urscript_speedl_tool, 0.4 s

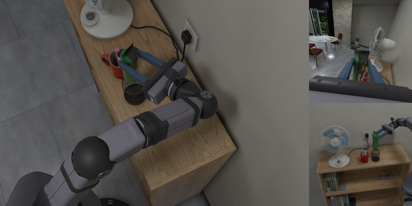R -77 864 498, -72 26 64, 66 0 75, 50. Camera 2202, 0 92 38, 100 0 0

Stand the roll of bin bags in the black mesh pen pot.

speedl(in_tool([-0.038, 0.002, 0.004, 0.00, 0.00, 0.00]), a=5)
rq_move(176)
